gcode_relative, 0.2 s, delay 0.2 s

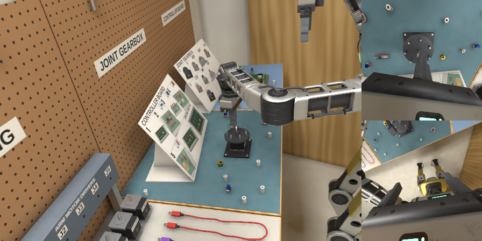R 274 53 440, 0 0 -100, 0 -100 0, 110. L 511 144 134, 0 1 -100, 10 99 1, 0. Base. Camera 211 1042 728, 44 -75 -50, -90 -41 -18

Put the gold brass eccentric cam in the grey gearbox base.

T2 G91 G1 X12.7 Y36.1 Z-13.6 A-0.2 B0.0 C-4.6 S29.9
